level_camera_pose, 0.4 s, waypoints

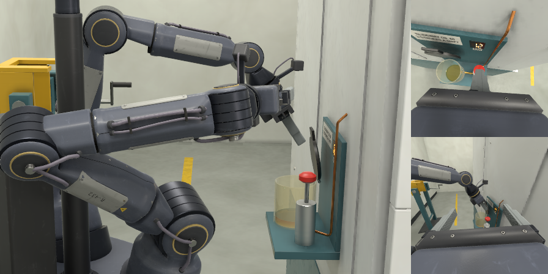R 102 242 1267, 28 7 96, 96 -12 -27, 110. L 217 389 1510, 56 83 0, 3 -2 -100, 0. Camera 1542, 0 25 97, 100 -1 0
R525560567528507596596488473110 L554597628556583500503498400000

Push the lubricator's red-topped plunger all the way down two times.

R526561567528507596596488473110 L561613627549587503506500400000
